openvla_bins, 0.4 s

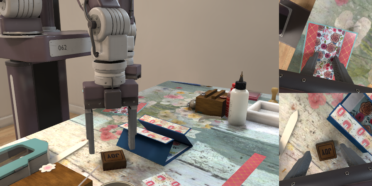R -62 116 587, 0 96 27, 97 -6 23, 78. L -54 37 961, -1 96 27, 93 10 -34, 40. Camera 315, 0 -96 -27

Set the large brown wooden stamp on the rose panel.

130 146 131 128 128 128 181 127 128 128 128 128 128 157
